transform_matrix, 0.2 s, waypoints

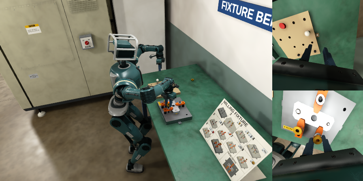R 366 -191 122, 0 0 -100, 76 -64 0, 28. L 318 309 164, 0 0 -100, 22 97 0, 38. Base. Camera 299 -1352 1085, -12 81 -57, 99 7 -11
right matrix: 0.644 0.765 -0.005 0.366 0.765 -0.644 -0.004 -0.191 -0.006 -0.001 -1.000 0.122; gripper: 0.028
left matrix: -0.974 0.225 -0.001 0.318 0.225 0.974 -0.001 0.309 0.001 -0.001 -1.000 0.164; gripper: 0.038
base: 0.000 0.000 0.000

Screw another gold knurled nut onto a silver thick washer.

right matrix: 0.644 0.765 -0.005 0.366 0.765 -0.644 0.001 -0.190 -0.002 -0.004 -1.000 0.122; gripper: 0.001
